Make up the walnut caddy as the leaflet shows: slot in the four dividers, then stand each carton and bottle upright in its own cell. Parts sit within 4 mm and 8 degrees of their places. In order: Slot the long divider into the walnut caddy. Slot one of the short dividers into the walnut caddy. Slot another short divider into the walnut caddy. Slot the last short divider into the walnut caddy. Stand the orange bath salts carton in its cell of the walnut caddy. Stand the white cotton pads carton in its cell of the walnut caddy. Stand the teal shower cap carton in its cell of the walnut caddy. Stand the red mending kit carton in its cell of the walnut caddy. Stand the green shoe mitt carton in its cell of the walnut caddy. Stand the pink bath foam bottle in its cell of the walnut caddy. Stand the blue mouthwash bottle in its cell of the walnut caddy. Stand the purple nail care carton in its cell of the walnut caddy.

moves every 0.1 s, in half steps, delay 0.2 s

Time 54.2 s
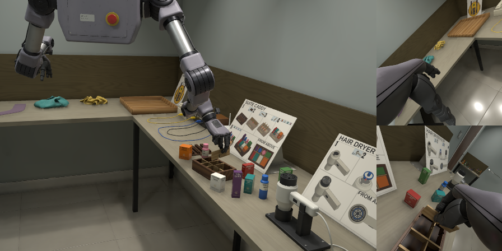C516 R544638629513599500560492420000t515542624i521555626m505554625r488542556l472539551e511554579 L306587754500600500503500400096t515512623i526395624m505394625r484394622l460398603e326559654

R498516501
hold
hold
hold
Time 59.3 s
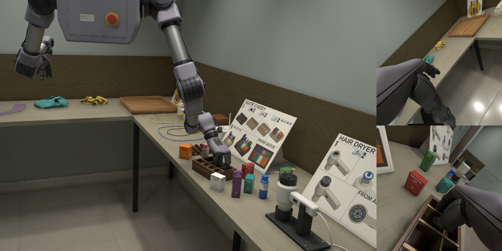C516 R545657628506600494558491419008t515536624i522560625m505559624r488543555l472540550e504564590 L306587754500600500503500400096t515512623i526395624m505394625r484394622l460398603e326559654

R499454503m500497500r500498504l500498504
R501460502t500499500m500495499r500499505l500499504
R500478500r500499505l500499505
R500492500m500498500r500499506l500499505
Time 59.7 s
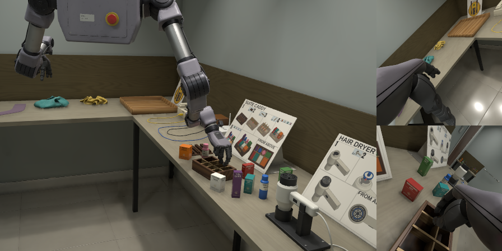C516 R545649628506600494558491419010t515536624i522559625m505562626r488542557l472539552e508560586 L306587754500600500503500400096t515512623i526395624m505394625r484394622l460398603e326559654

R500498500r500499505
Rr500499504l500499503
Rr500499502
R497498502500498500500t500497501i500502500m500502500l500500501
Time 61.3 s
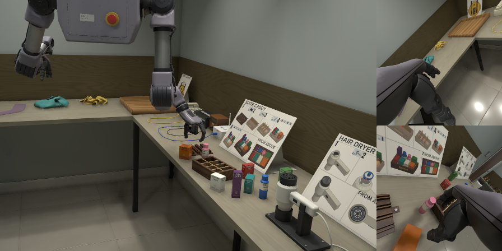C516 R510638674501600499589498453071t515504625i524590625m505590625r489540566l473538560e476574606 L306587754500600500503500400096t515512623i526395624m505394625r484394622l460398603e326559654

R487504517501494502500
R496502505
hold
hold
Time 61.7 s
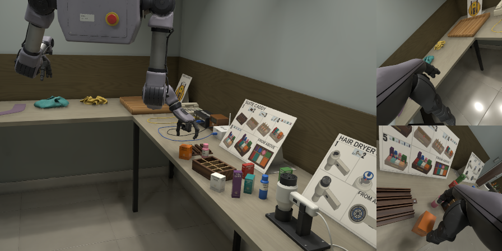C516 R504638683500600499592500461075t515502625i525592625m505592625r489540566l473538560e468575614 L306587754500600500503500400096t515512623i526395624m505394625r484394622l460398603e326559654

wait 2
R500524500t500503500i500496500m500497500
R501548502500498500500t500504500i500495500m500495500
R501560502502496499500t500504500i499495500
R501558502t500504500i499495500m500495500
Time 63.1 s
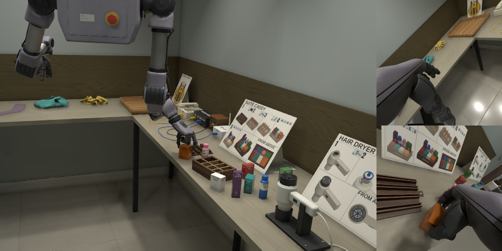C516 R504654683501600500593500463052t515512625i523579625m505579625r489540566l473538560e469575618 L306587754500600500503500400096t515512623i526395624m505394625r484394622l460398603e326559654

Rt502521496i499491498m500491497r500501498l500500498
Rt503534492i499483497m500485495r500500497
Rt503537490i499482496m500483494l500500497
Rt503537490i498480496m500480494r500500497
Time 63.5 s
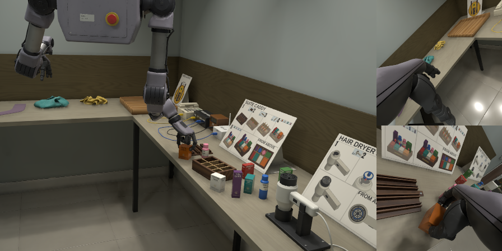C516 R504654683500600500593500463048t515514624i523577625m505577625r489540565l473538559e469575618 L306587754500600500503500400096t515512623i526395624m505394625r484394622l460398603e326559654

R500496500r500500497l500500498
R500490500l500500498
R500480500t504538489r500500497l500500498
R501470502
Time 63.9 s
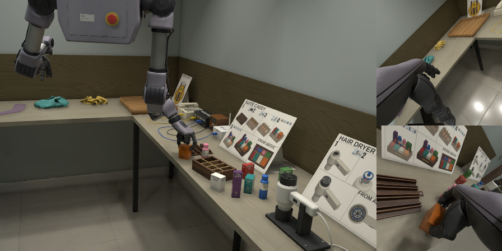C516 R504654683500600500593500463047t514514624i523576625m505576625r489540561l473538556e469575618 L306587754500600500503500400096t515512623i526395624m505394625r484394622l460398603e326559654

R500458500m500482494r500501497l500501498
R500452500
R500468500
Rr500501499l500501498
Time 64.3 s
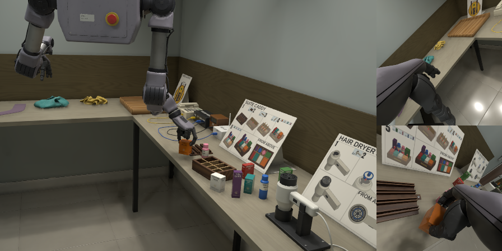C516 R504646683500600501593500463047t514514624i523576625m505576625r488541558l473538554e468575616 L306587754500600500503500400096t515512623i526395624m505394625r484394622l460398603e326559654

R500498500
hold
R500496500
R501484502
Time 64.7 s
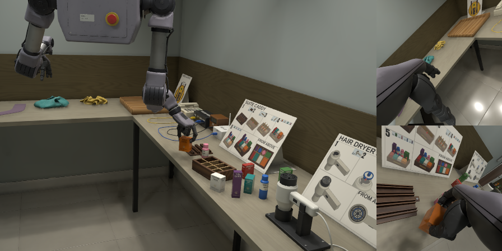C516 R504644683500600500593500463047t514514624i523576625m505576625r488542556l472539552e468575614 L306587754500600500503500400096t515512623i526395624m505394625r484394622l460398603e326559654

R501466502
R502440499
R504420495500496500500
R516424480501484502500
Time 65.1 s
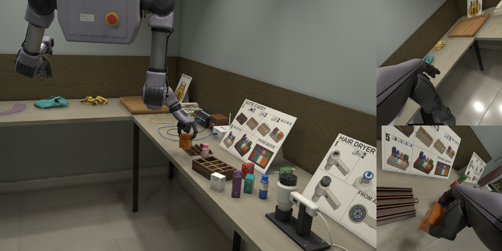C516 R504639683500600501593500463047t514514624i523576625m505576625r488542556l472539551e468575614 L306587754500600500503500400096t515512623i526395624m505394625r484394622l460398603e326559654

R535444461501468502500
R560472434504448502500
R576490418507434503500
R586498408508426505500
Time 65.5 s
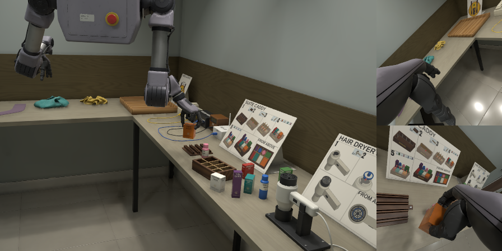C516 R509624678499600502598501479047t515514624i523576625m505576625r488542556l472539551e471574604 L306587754500600500503500400096t515512623i526395624m505394625r484394622l460398603e326559654

R587498409509424506500
R576498418507430507500
R560500434504442507500
R535514459502464506500
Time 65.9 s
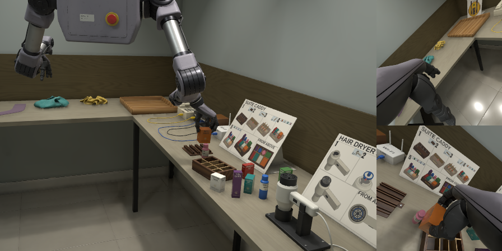C516 R527624659494600505594504533047t514514624i523576625m505576625r488542556l472539551e503554573 L306587754500600500503500400096t515512623i526395624m505394625r484394622l460398603e326559654

R518528477500482504500
R506546491
R503560498
R500552500
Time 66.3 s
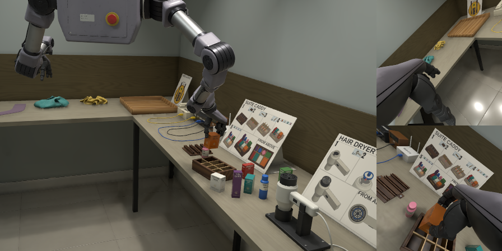C516 R534628651489599504584507555047t514514624i523576625m505576625r488542556l472539551e526532568 L306587754500600500503500400096t515512623i526395624m505394625r484394622l460398603e326559654

R500534500
R502516499
hold
hold
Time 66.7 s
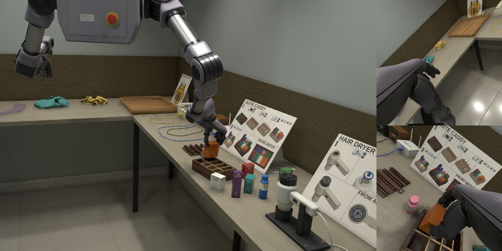C516 R534638651489599504584507554047t514514624i523576625m505576625r488542556l472539551e517541568 L306587754500600500503500400096t515512623i526395624m505394625r484394622l460398603e326559654

R500508500501498502500
R500516500
R502516499
R502510499
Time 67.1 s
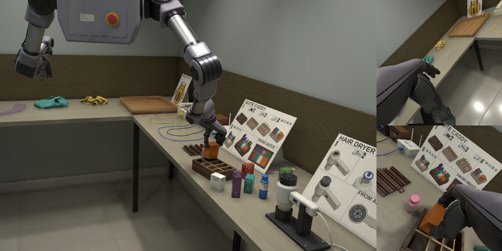C516 R534639651489599504583507555047t514514624i523576625m505576625r488542556l472539551e516542568 L306587754500600500503500400096t515512623i526395624m505394625r484394622l460398603e326559654

R506508498
R511508498
R506510501498500494500
R497518502497500488500
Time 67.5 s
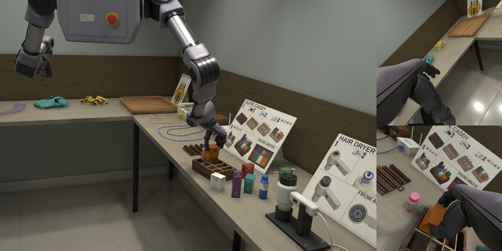C516 R535642650488599504583507555047t514514624i523576625m505576625r488542556l472539551e515544569 L306587754500600500503500400096t515512623i526395624m505394625r484394622l460398603e326559654

R490530504496500486500
R490536504496500486500
R492532503
R495526503500500496500
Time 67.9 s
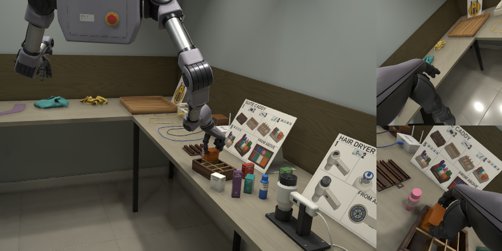C516 R534647651496600502583502555047t515514624i523576625m505576625r488542556l472539551e509549570 L306587754500600500503500400096t515512623i526395624m505394625r484394622l460398603e326559654

R498516501
R500508500
hold
hold
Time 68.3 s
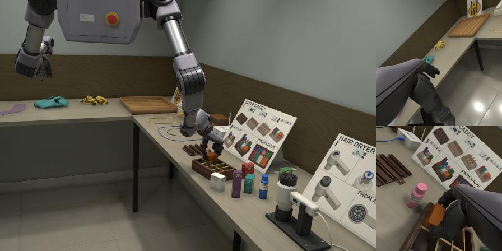C516 R533652651499600502584500555047t515514624i523576625m505576625r488542556l472539551e504554573 L306587754500600500503500400096t515512623i526395624m505394625r484394622l460398603e326559654

R500500500
hold
Rt503530493i499486497m500486496r500501499
Rt501510499i500495499m500495499r500501500
Rt500499500i500501500m500501500r500499500
Rr500499501
Ri500501500m500501500
Rt500500499
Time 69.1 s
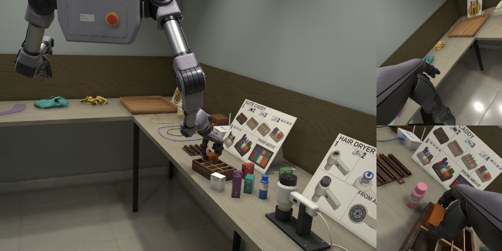C516 R533652651499600502584500555050t515512624i523577625m505577625r488542556l472539551e504554573 L306587754500600500503500400096t515512623i526395624m505394625r484394622l460398603e326559654

Rt500498500i500503500m500503500
Rt500494500i501507500m500507500r500499502l500499502
Rt500493500i501510500m500510500r500499505l500499504
Rt500496500i501506500m500506500r500498506l500499505
Rt500499500r500499506l500499505
Rt500501500r500500504l500499504
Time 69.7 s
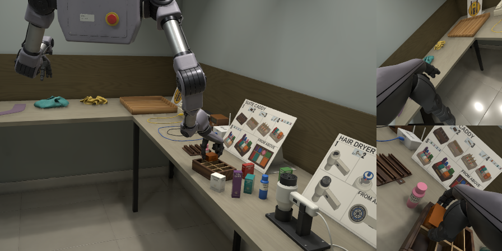C516 R533652651499600502584500555063t515507624i524584625m505584625r488541559l473539553e503554573 L306587754500600500503500400096t515512623i526395624m505394625r484394622l460398603e326559654

Rr500500503
R500498500
Rr500500501l500500501
R500498500
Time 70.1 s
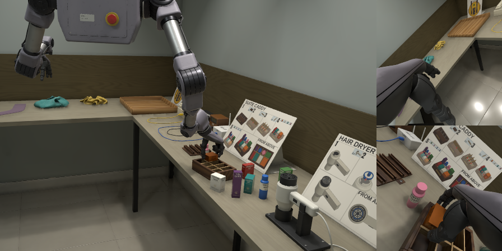C516 R533652651499600502584500555066t515506624i524587625m505587625r489540565l473537559e503554573 L306587754500600500503500400096t515512623i526395624m505394625r484394622l460398603e326559654

R500494500
R500480500
R500462500
R500438500
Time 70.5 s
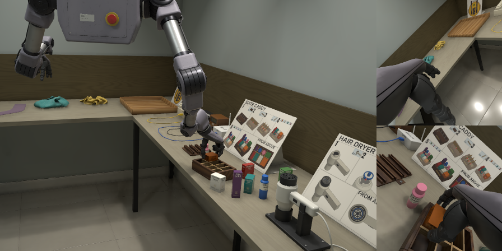C516 R533651651499600502584500555066t515506624i524587625m505587625r489540566l473537559e504553573 L306587754500600500503500400096t515512623i526395624m505394625r484394622l460398603e326559654

R500422500
R500436500
R500462500
R500484500
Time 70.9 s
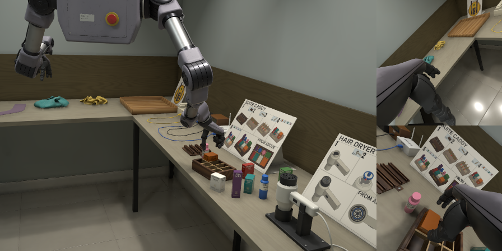C516 R533639651499600502584500555066t515506624i524587625m505587625r489540566l473537560e510546568 L306587754500600500503500400096t515512623i526395624m505394625r484394622l460398603e326559654

hold
hold
hold
B496499496
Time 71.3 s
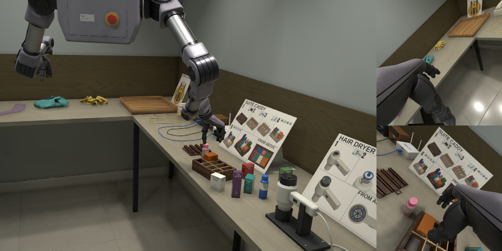C516 R533633651499600502584500555066t515506624i524587625m505587625r489540566l473537560e514542567 L306587754500600500503500400096t515512623i526395624m505394625r484394622l460398603e326559654

B487496484
B473493467
B460490451
B451489441
B448488436
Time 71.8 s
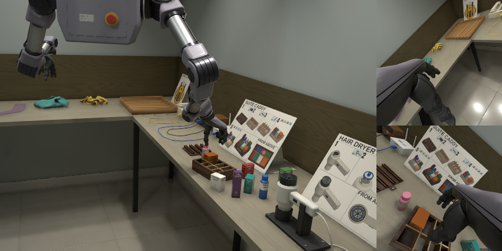C516 R536633641499600502586500551066t515506624i524587625m505587625r489540566l473537560e513543557 L315587754500600500498500400096t515512623i526395624m505394625r484394622l460398603e330559653

B446488434
R499500498 B451489439
B460491450
B472494465
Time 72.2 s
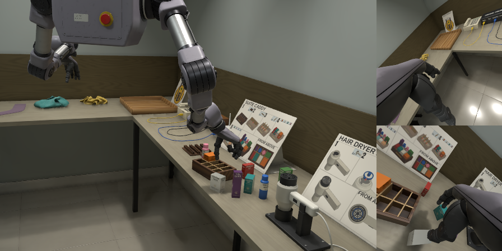C516 R545633595499600502594500534066t515506624i524587625m505587625r489540566l473537560e507542518 L349587748500600500480500402096t515512623i526395624m505394625r484394622l460398603e344559647

B487497483
hold
hold
hold
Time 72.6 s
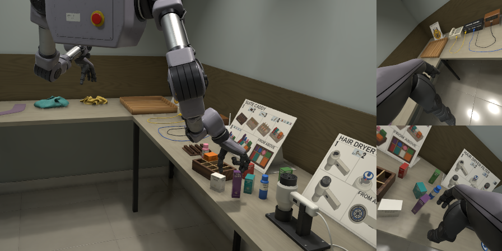C516 R546633567500600502597500523066t515506624i524587625m505587625r489540566l473537560e499542495 L368588741500600500469500405096t515512623i526395624m505394625r484394622l460398603e352559641

hold
hold
hold
R498500508500508500500t500499500i500502500m500502500
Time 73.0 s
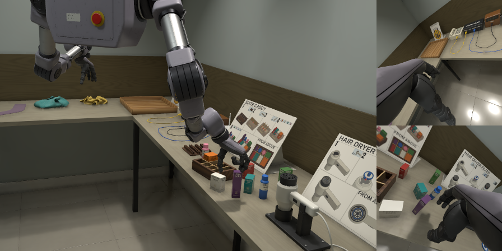C516 R546633569500600502597500523066t515506624i524587625m505587625r489540566l473537560e499543496 L368587743500600500469500405096t515512623i526395624m505394625r484394622l460398603e352559642

R495500518500520500500
R489500538500536500500
R484500553497552499500
R479500568497566499500
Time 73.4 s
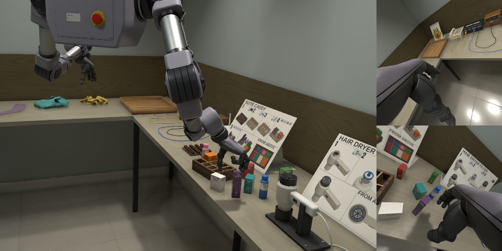C516 R545633570500600502599500516067t515506624i524588625m505588625r489540566l473537560e496546498 L368587742500600500469500405096t515512623i526395624m505394625r484394622l460398603e352559642

R476500574498574501500
R478500573498576501500
R480500569497570499500
R483500556497554499500
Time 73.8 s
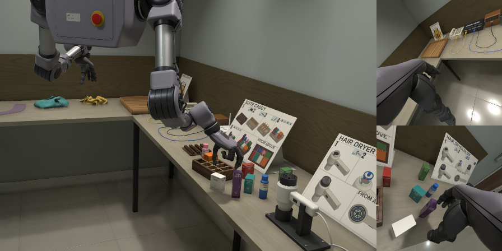C516 R541633583500600501596500471068t515505624i524589625m505589625r489540566l473537560e483564518 L368587742500600500469500405096t515512623i526395624m505394625r484394622l460398603e352559642

R487502539498538501500
R494508520498522501500
R500512507
R500508500500502500500
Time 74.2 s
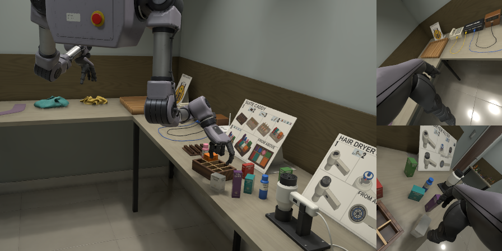C516 R537634595500600500576500434068t515505624i524589625m505589625r489540566l473537560e479573541 L368587743500600500469500405096t515512623i526395624m505394625r484394622l460398603e352559642

hold
hold
hold
hold
R500528500500502500500
